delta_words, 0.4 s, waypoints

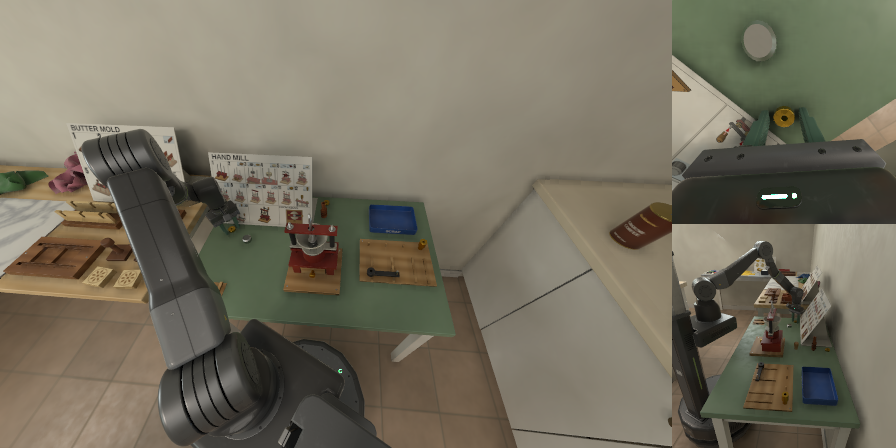R -450 760 600, 0 100 0, -70 0 -72, 42. Base. Head -61 50. Camera 776, 0 77 64, 100 0 0

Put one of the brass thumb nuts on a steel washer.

R down 1 near 1 tipaway 0 close 40 B500500500
